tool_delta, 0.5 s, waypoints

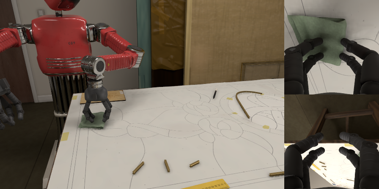R -439 340 580, 35 93 -13, -4 16 99, 32, tips 18 -24 147, 18 24 147, -18 24 147, -18 -24 147. L -191 433 767, 0 100 1, 100 0 8, 35, tips 18 25 146, 18 -26 147, -18 -25 146, -18 26 146. Camera 458, 0 39 92, 100 0 0

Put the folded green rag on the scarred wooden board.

R500500500t500500500i500500500m500500500r500500500 L500500509500500500491t500496500i500505500m500504500r500496500
